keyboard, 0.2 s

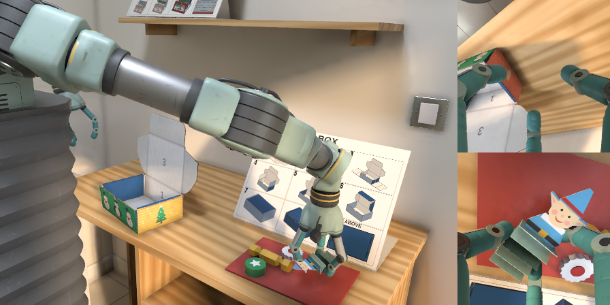R 211 495 750, 0 100 0, -63 0 78, 45, tips 0 -33 146, 23 14 144, -26 16 145. L -460 348 1184, 24 97 -3, -73 20 65, 66, tips 0 41 147, 36 -20 147, -35 -20 147. Base. Camera 540, 1 31 95, 100 -3 0

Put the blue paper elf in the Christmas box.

R> a1 r1 s1 x17
